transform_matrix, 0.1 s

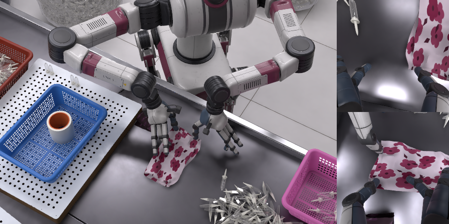R 607 -244 25, 39 33 -86, 83 -53 17, 60, tips 0 -39 145, 23 103 129, 0 38 147, -23 102 129. L 666 -113 23, 24 -9 -97, -63 -77 -8, 100, tips 0 60 145, 23 -103 129, 0 -58 147, -23 -101 130. Camera 1616 -485 1647, -56 13 -82, 23 97 0
right matrix: 0.400 0.830 0.388 0.607 0.783 -0.530 0.326 -0.244 0.477 0.173 -0.862 0.025; gripper: 0.060; thumb: 0.000 -0.039 0.145; index: 0.023 0.103 0.129; middle: 0.000 0.038 0.147; ring: -0.023 0.102 0.129
left matrix: 0.739 -0.628 0.244 0.666 -0.627 -0.774 -0.092 -0.113 0.247 -0.084 -0.965 0.023; gripper: 0.100; thumb: 0.000 0.060 0.145; index: 0.023 -0.103 0.129; middle: 0.000 -0.058 0.147; ring: -0.023 -0.101 0.130

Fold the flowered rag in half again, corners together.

right matrix: 0.399 0.830 0.390 0.608 0.786 -0.528 0.320 -0.244 0.472 0.179 -0.863 0.022; gripper: 0.062; thumb: 0.000 -0.042 0.145; ring: -0.023 0.103 0.129
left matrix: 0.739 -0.627 0.246 0.667 -0.627 -0.774 -0.089 -0.111 0.246 -0.088 -0.965 0.022; gripper: 0.098; thumb: 0.000 0.058 0.145; ring: -0.023 -0.103 0.129
